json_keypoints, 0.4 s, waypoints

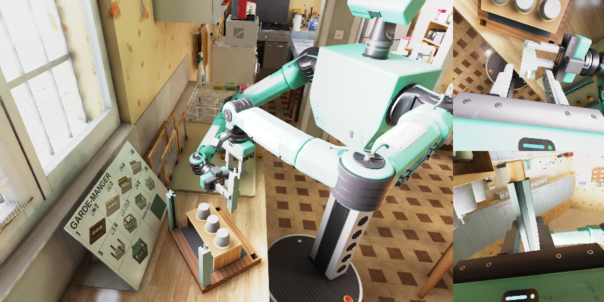R 546 -8 172, -21 98 -1, -98 -21 -1, 25. L 543 -4 279, 0 -1 -100, 21 -98 1, 50. Base. Camera 896 623 837, -37 -74 -56, -90 43 4
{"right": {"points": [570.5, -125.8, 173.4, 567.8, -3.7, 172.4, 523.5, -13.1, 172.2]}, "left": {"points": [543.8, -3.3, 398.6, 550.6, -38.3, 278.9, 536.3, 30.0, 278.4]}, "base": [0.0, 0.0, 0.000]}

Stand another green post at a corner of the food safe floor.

{"right": {"points": [570.5, -125.9, 173.5, 555.4, -6.4, 172.4, 535.9, -10.6, 172.3]}, "left": {"points": [542.5, -2.9, 344.8, 550.0, -37.9, 225.2, 535.9, 29.5, 224.4]}}
